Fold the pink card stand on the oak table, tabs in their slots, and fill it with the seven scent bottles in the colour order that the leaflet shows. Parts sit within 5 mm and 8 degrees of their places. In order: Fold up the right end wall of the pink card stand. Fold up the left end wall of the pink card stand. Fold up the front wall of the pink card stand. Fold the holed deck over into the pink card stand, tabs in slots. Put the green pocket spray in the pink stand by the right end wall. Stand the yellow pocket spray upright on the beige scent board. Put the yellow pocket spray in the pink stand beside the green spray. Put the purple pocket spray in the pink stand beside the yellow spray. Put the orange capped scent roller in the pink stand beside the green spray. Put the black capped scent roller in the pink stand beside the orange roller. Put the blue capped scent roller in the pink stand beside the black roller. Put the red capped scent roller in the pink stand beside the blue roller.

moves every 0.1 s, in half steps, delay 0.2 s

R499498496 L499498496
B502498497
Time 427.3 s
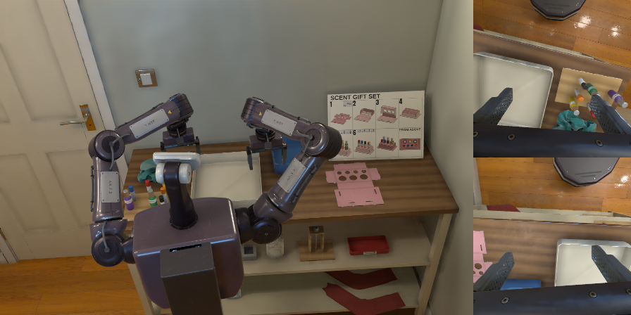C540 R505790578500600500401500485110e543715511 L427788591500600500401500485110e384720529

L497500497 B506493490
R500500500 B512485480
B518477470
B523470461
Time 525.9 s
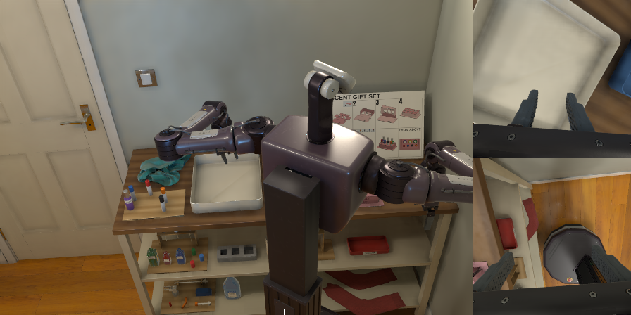C540 R640833545500600500500500400110e666746479 L465827635507598519591486540040e425745559

L393490482500492511500
L394490477500492511503e503492467
L393490475499492509495e504494464
L394494473501492508500e504490471
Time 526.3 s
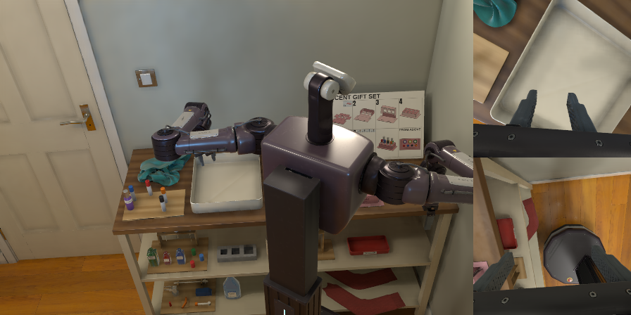C540 R640833546500600500500500400110e666746479 L441825632498598519589493545043e425738550

L396494472500492506500e504488477
L396492472500490504505e503488484
L395490470500492504500e502492489
L395488470501492502500e502490493
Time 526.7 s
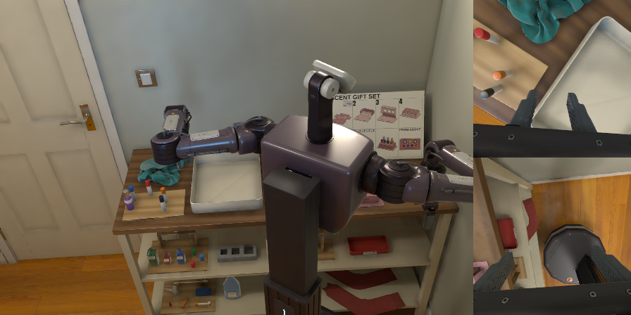C540 R640833546500600501500501400110e665746480 L417824627491598518586498551042e426736543

L395490470501492502500e501492502
L396490472501492502500e499492513
L396490472500492500500e496494525
L396488472500492500500e495494534
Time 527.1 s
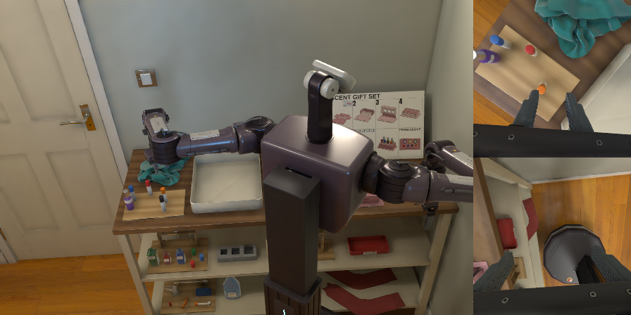C540 R640833546500600500500500400110e666746480 L394822621489598517583500556038e426734542

L399490473501492502500e496494540
L400496473501492502500e495502551
L409510472501492502500e495514555
Re500498500 L437538479501492502500e499528549
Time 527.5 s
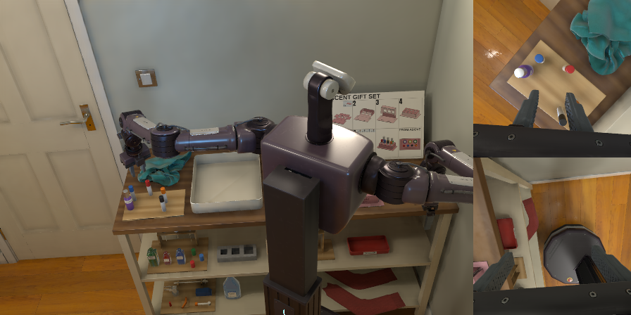C540 R640833546500600500500500400110e666746480 L371820615488598516579499561038e425733549

L465562487e499540539
L485562495e501542525
L497548497501498502500e500534513
L500526496e501522504
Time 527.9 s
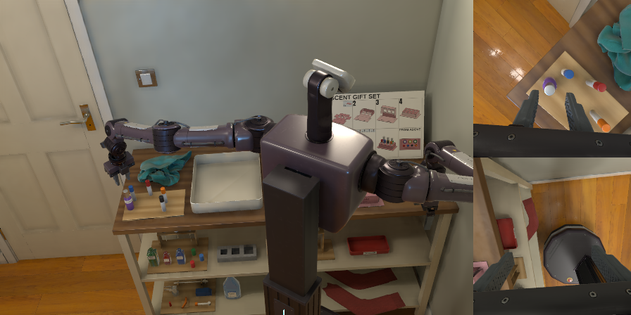C540 R640833546500600500500500400110e665745480 L356828611487598516576500565038e425739560

hold
hold
hold
hold
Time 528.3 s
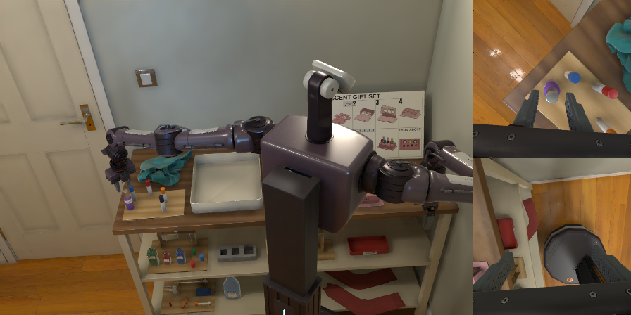C540 R640833546500600501500501400110e665746479 L355835611486598516576500565038e425743562

hold
L503500497
L505500496
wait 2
L501498497
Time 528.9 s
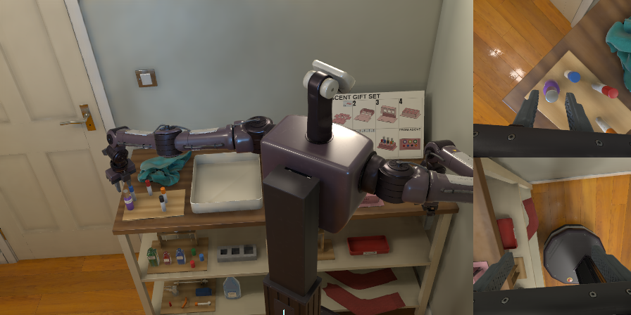C540 R640833546500600500500500400110e665746480 L356835611486598516576500565038e425743561

hold
L501504497
L501512497
L502522499500500500497
L500530500500500500507
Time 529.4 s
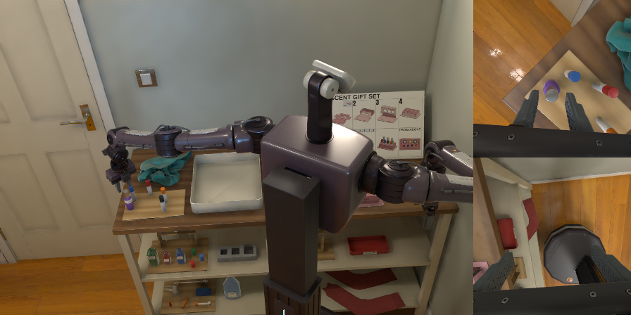C540 R640833546500600500500500400110e665746480 L356836611486598516576500565038e425743561

L499532498500500500490
L499526498
L501514497
L501504497
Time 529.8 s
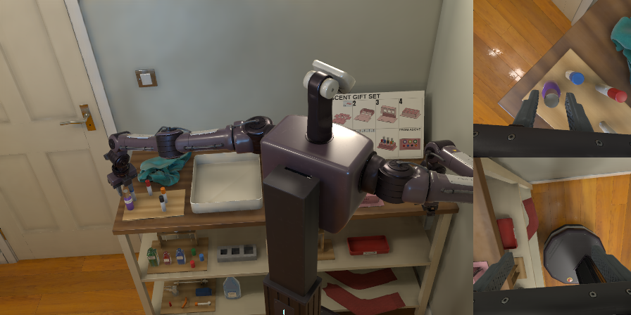C540 R640833546500600500500500400110e665746480 L356842611487598516576500565038e426747564

hold
hold
L501498497500500500476
hold
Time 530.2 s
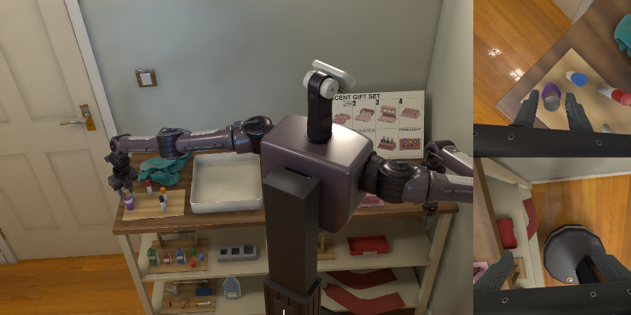C540 R640833546500600501500501400110e665746479 L356844611486598516576500565035e426748565

hold
hold
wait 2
L501472497
L500444496
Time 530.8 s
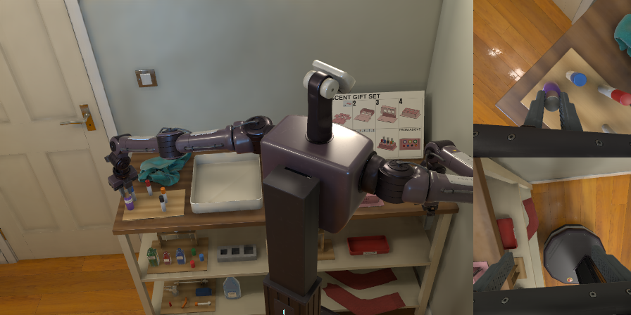C540 R640833546500600500500500400110e665746480 L356844611486598516576500565020e426748565

L500416496
L502398499
L501390497500502500500e501448487
L506392498
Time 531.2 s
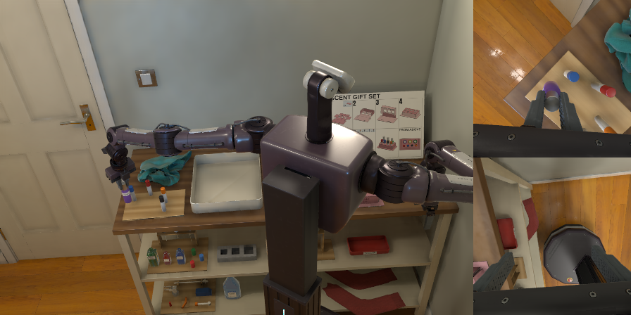C540 R640833546500600500500500400110e665746479 L356831611486598516576500565020e425742561

L527404505501504497500
L554422512501506497500
L578456516500508500500
L595490521500510500500e511480449
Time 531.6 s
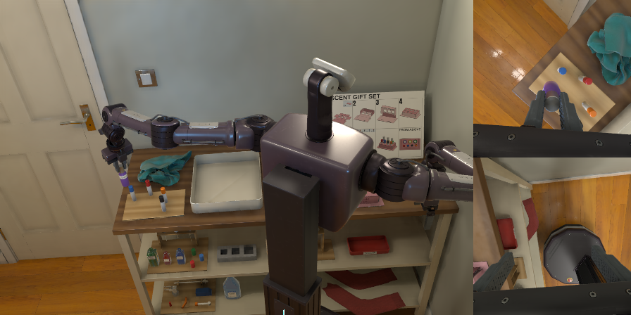C540 R640833546500600500500500400110e665745480 L360808612487598516578500563020e425730556

L603508526502510499500e510488462
L608514526499508498500e506500470
L606514527499508498500e501508480
L604514528501510497500e500510487
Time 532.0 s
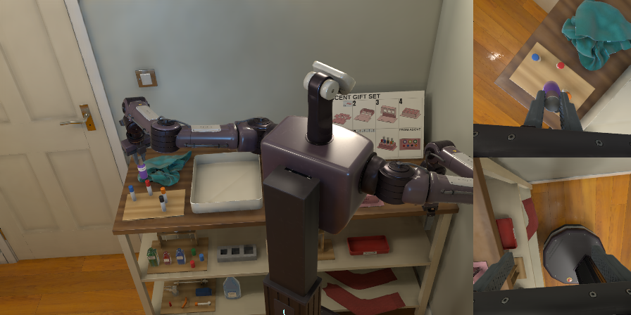C540 R640833545500600500500500400110e665746479 L381806618487598517582501558020e427725545

L603510526502510499500e502496495
L605510525500510500500e502484506
L607510525499510498500
L605510525501508497500
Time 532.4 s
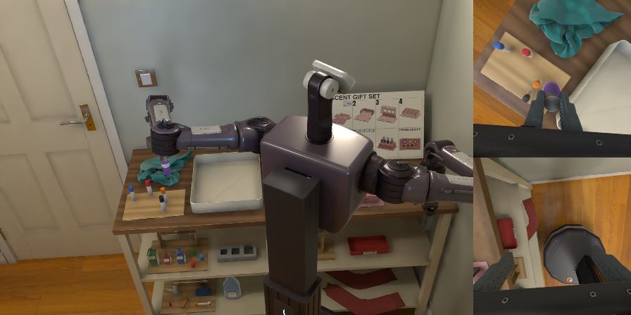C540 R640833546500600500500500400110e665746480 L404809624489598518585501552020e428725541

L603512524500508496500
L603512524500510494500
L604510522500510494500e493516532
L606510516501510491500e493520534
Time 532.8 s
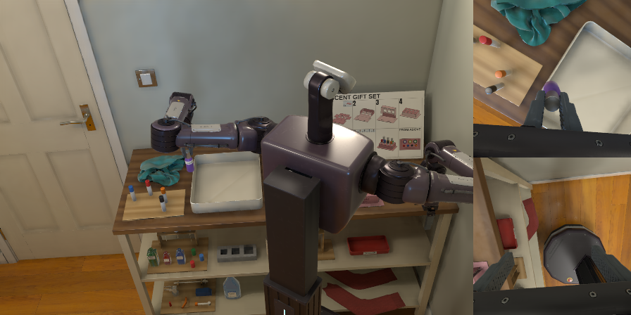C540 R640833546500600500500500400110e665746480 L427812630492598518589499546020e427725546

L605512513501510491500e494518536
L605512508501508491500
L608512505500508489500
L610510504502510489500
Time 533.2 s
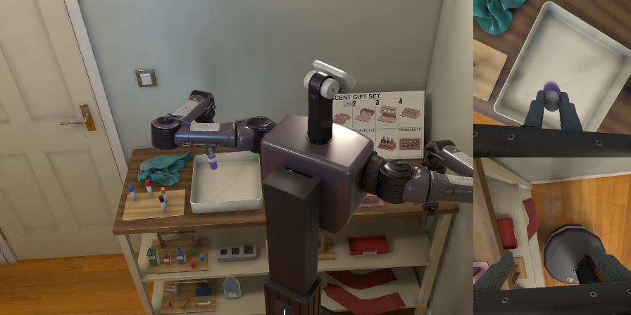C540 R640833546500600501500501400110e665746479 L450815634499598519592493539020e426728553

L611508502502510489500e502518551
L612506497502508489500e503520554
L610506492501508491500e508516563
L606508487502508493500e511514566
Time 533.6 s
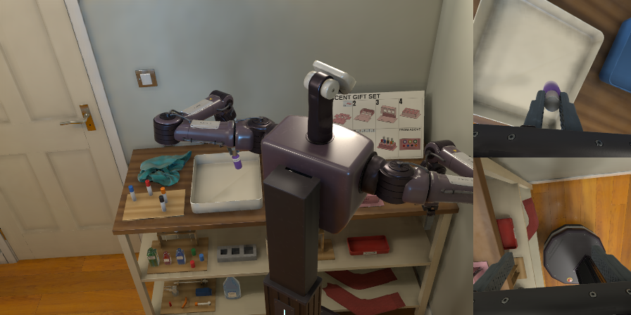C540 R640833546500600500500500400110e665746479 L475818636508598520593486533020e426732564

L606508480502508495500
L609506477502510495500
L607506473501510497500
L605504472502508499500
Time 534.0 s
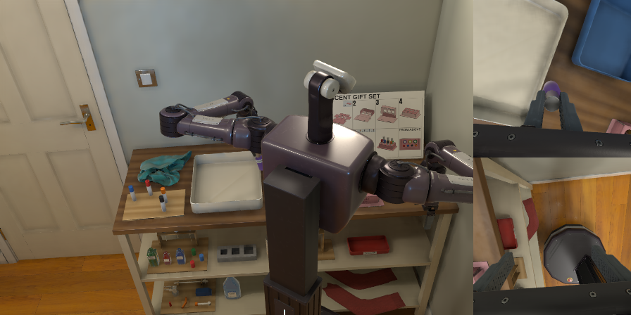C540 R640833546500600501500501400110e665746479 L499820633514597520594481527020e428735578

L602506471501508502500
L602508469501508504500
L599510468502508506500e603524611
L598510466502508506500e621518603
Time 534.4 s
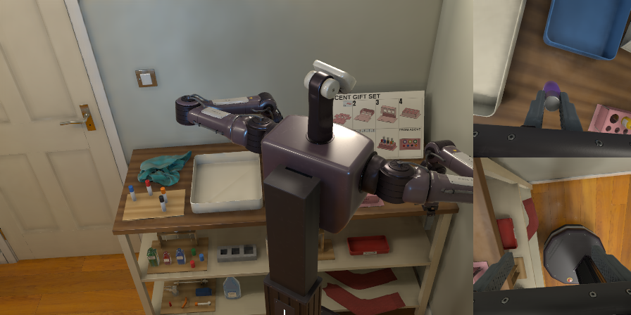C540 R640833546500600500500500400110e665746479 L520821628515597520596481521020e438739600

L601506467501508508500e640504596
L599504468502508510500e654482582
L601506467501508508500e661462560
L599508472502510510500e658452536
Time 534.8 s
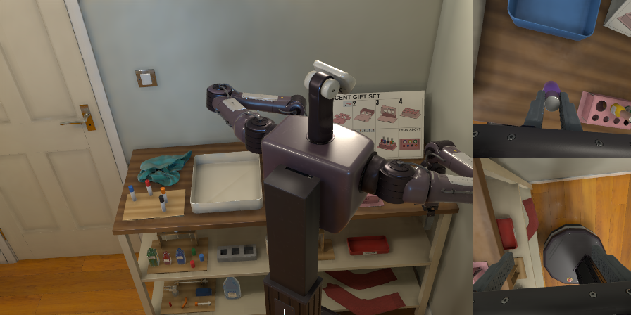C540 R640833546500600501500501400110e665746479 L545823620511597520598486515020e464743623

L601506474502510510500e657446515
Re501494504 L602506475501510508500e654444495
L597512479500510506500e635462480
L588522485500510506500e611494476
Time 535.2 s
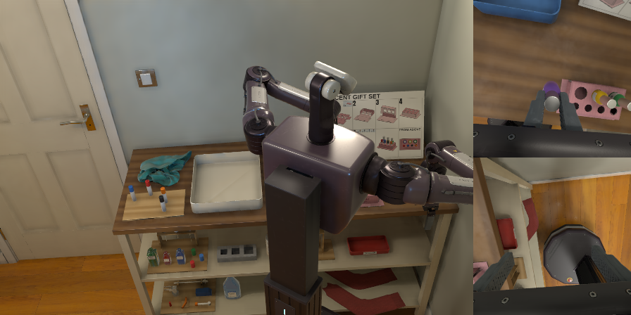C540 R640833546500600501500501400110e665747479 L567826615504598521600494508020e500733632

L567528492e580518479
L546526498500504500500
L522518501
hold
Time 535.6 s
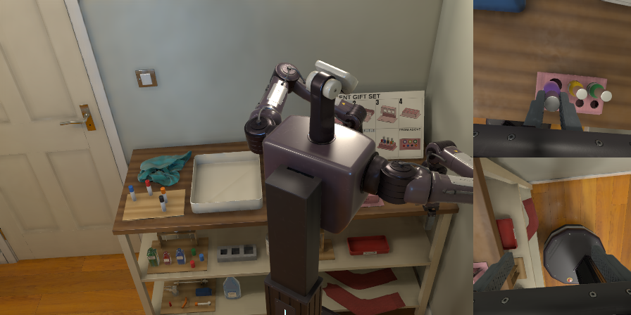C540 R641833545500600501500501400110e665746479 L585831613501598521600499502020e524729627

L497498499500500500500
hold
hold
hold
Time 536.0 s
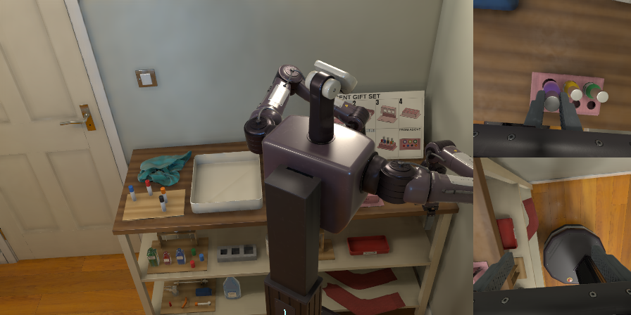C540 R640833545500600501500501400110e665746479 L587833613501598521600499501020e527731626

hold
L494498500
L492498501
L494498502
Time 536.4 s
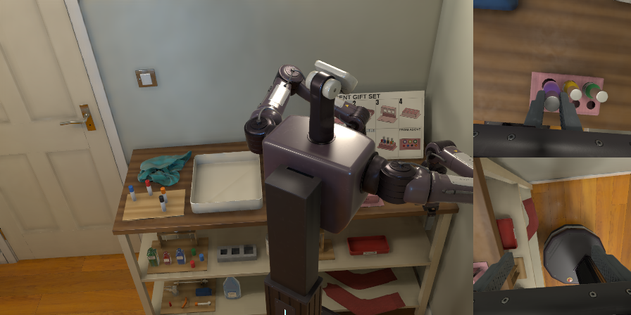C540 R640833545500600501500501400110e665746479 L587832613501598521600499501020e528731626

hold
hold
hold
L496502500
L494506500
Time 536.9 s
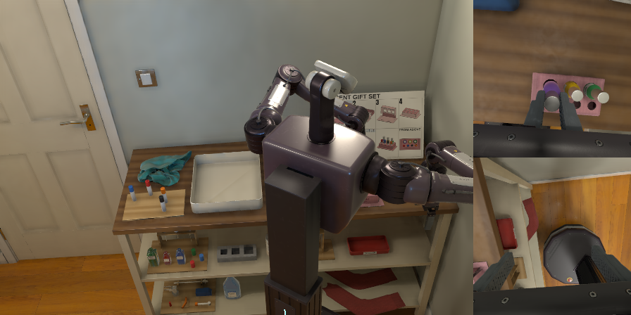C540 R640833545500600501500501400110e665746479 L587832613501598521600499501020e527731626

L496510500
L497512499
L496516500
L496516500
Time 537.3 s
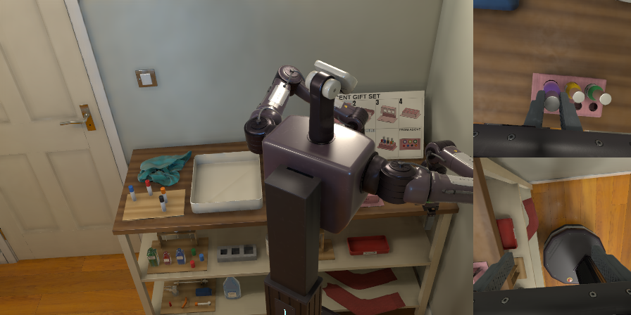C540 R640833545500600501500501400110e665746479 L586834613501598521600499501020e527732627

L497508499
L497502499
hold
hold
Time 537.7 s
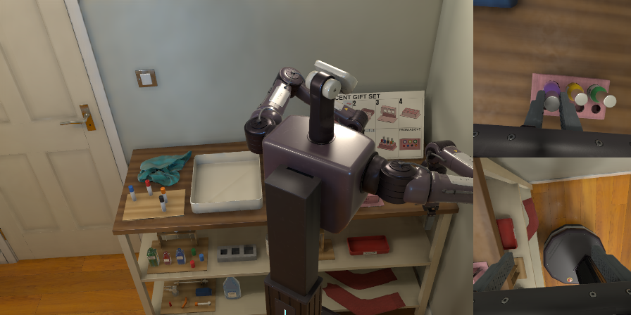C540 R640833545500600501500501400110e665746479 L586837613501598521600499501020e527734626

L498512501
L498528501
L496534500
L495530498
L497520497
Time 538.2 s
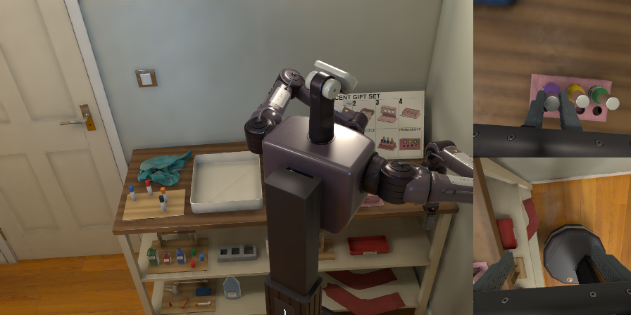C540 R640833545500600501500501400110e665746479 L586840613501598521600499502020e528736626

L497512497500500500514
L496504500500500500505
hold
L496500500
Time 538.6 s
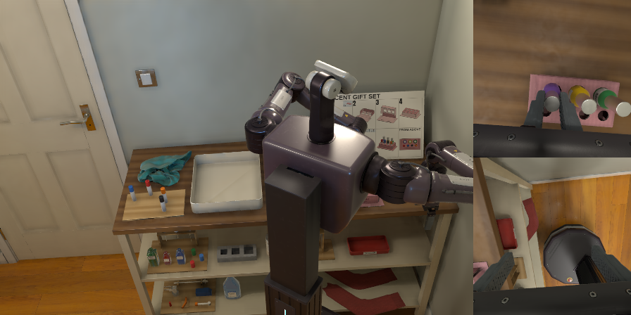C540 R640833545500600501500501400110e665746479 L586845613501598521600499502020e529739626

hold
hold
hold
hold
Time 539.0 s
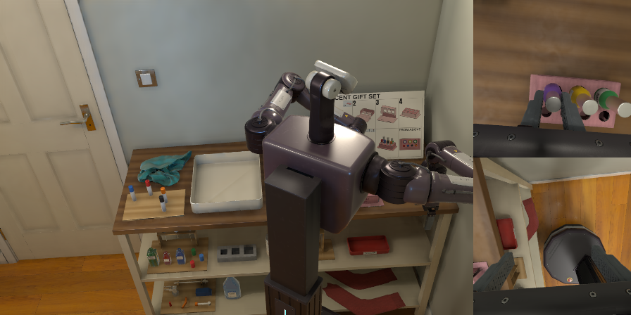C540 R640833545500600501500501400110e665746479 L586846613501598521600499501025e529739626

L497470499500498500503
L496440500499496498507
L476428505499494498500e466454511
L449432512497492499508e443456514
L422456520496490495500e411472520
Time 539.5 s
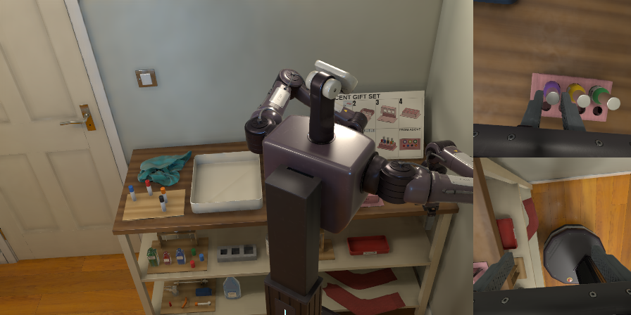C540 R640833545500600501500501400110e665746479 L585837613501598521600498504025e527736627

L401482526495488493500
L394494530495486493500
L394494530497486492500
L394492530497488491500
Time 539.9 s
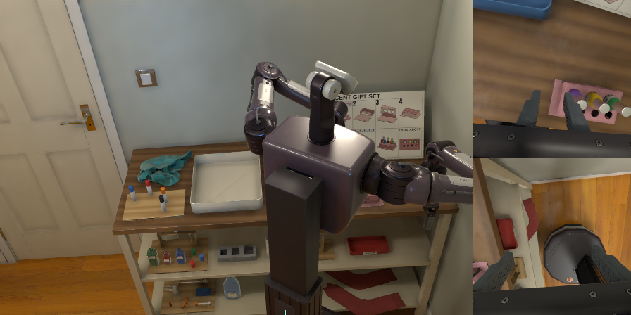C540 R640833545500600501500501400110e665746479 L570829617503598519599495510033e508729631

L393492529496488489506e347510467
L393492529496488489500
L391492529497488491503
L390492525495486491500
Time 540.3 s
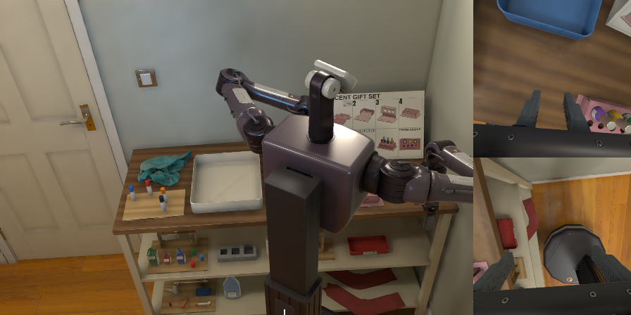C540 R640833546500600501500501400110e665746479 L544828625510598516597487521033e475731627

L391490523495486491504
L391492521495488491500
L390494519495488493500
L389494517494486496500
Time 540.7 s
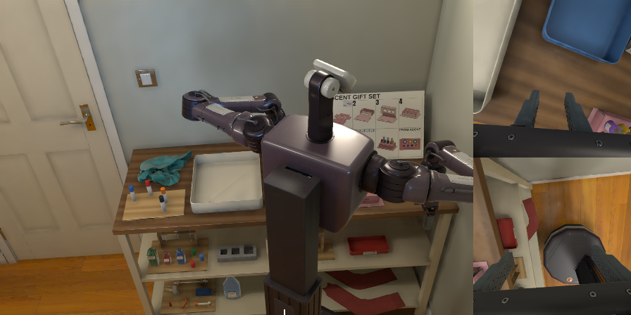C540 R640833546500600501500501400110e665746479 L521826631515598513593481531036e444739606

L390494515493486498500e463512416
L392494512494488500500e472490429
L391492506495488504504e478472440
Re501496502 L389490500495486504500e484458446
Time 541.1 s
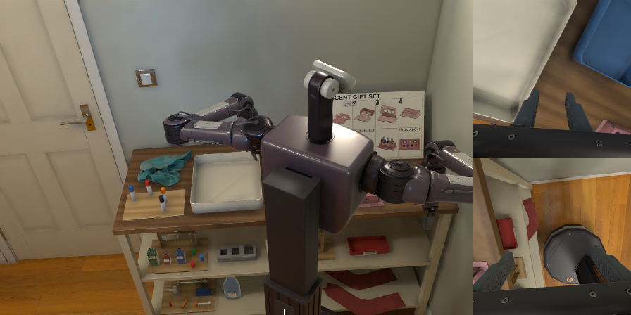C540 R640833545500600500500500400110e665746479 L496825634518598510589480541037e430746582

Re501494502 L385490493496486506497e490448450
L383490490496486508500e494440455
L386490486495488508500e497454463
L390488485495488508507e502456470
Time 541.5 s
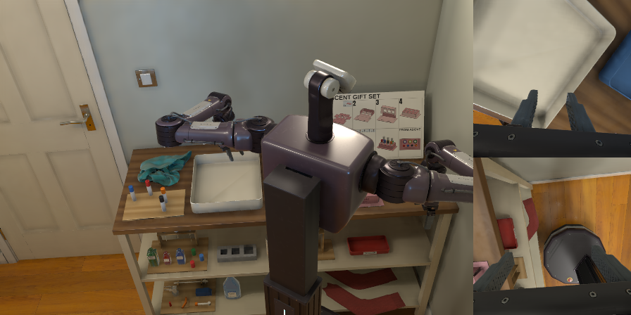C540 R640833546500600500500500400110e665746479 L471823634514599508585484551041e426738569

L389488483495486510500e503460473
L389490477495486510500e502474470
L389490470497486510500
L393492469496486508500
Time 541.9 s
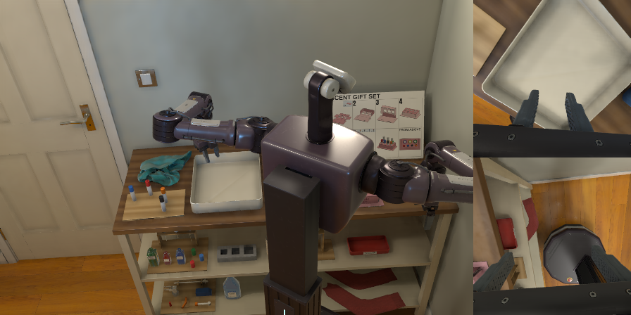C540 R640833546500600500500500400110e665746479 L446821631506600505580492559038e426727561

L395490470496486508500
L395490468498486505500
L391492465497486503500e501492487
L391492465497486503500e500498496
